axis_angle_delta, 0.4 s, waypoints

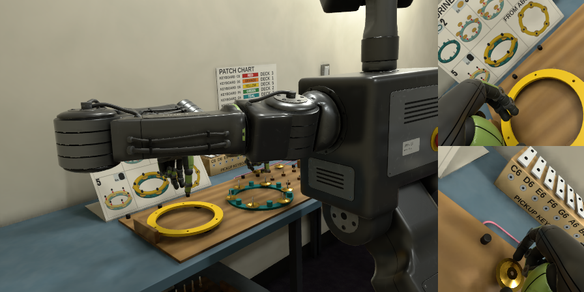R 652 -164 25, 0 -1 -100, 98 19 0, 23, tips 17 20 107, 16 73 108, 7 44 68, -10 40 61, -21 40 55. L 402 268 141, 0 0 -100, -100 0 0, 37, tips 15 -21 124, 24 -73 125, 7 -73 125, -10 -40 66, -21 -39 60. Base. Camera -398 610 439, 84 -49 -22, -51 -86 -7

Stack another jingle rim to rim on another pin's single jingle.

right position: -2.9 4.8 3.9; rotation: -0.02 0.18 0.98 0.5; gripper: 0.8; thumb: 0.0 0.4 -0.1; index: 0.1 -0.4 -0.1; middle: 0.0 0.0 0.0; ring: 0.0 0.0 0.0; little: 0.0 0.0 0.0
left position: 0.0 0.0 0.0; gripper: 3.8; thumb: 0.0 0.0 0.0; index: 0.0 0.0 0.0; middle: 0.0 0.0 0.0; ring: 0.0 0.0 0.0; little: 0.0 0.0 0.0
base: 0.0 0.0 0.0
